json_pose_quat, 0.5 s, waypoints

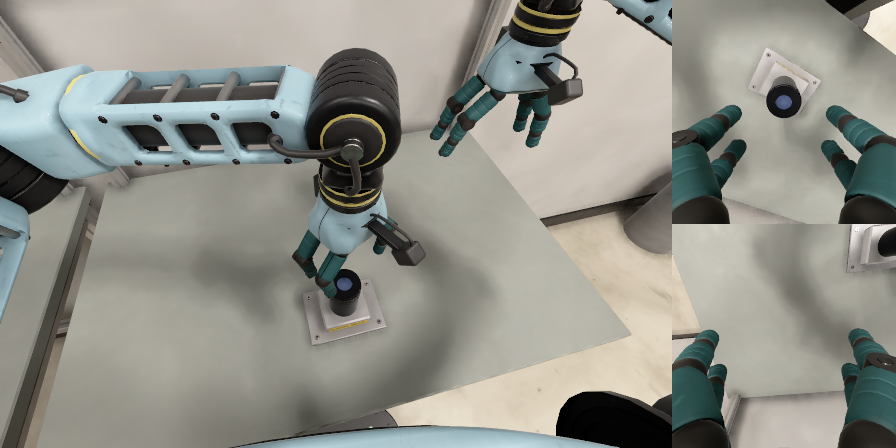R 462 -261 278, 0 0 -100, -5 100 0, 112, tips 19 -66 131, 19 66 131, -19 66 131, -19 -66 131. L 321 -42 204, 1 0 -100, -60 80 0, 74, tips 19 45 131, 19 -45 131, -19 -45 131, -19 45 131. Base. Camera 126 -9 556, 58 -6 -81, -10 -100 0
{"right": {"position": [0.462, -0.261, 0.278], "rotation": [0.000, -0.027, 1.000, 0.002], "gripper": 0.112, "thumb": [0.019, -0.066, 0.131], "index": [0.019, 0.066, 0.131], "middle": [-0.019, 0.066, 0.131], "ring": [-0.019, -0.066, 0.131]}, "left": {"position": [0.321, -0.042, 0.204], "rotation": [0.003, -0.318, 0.948, 0.000], "gripper": 0.074, "thumb": [0.019, 0.045, 0.131], "index": [0.019, -0.045, 0.131], "middle": [-0.019, -0.045, 0.131], "ring": [-0.019, 0.045, 0.131]}, "base": [0.000, 0.000, 0.000]}

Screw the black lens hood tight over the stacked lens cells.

{"right": {"position": [0.463, -0.261, 0.278], "rotation": [-0.002, -0.023, 1.000, 0.001]}, "left": {"position": [0.321, -0.042, 0.208], "rotation": [0.003, -0.319, 0.948, 0.001], "index": [0.019, -0.046, 0.131], "middle": [-0.019, -0.046, 0.131], "ring": [-0.019, 0.046, 0.131]}}
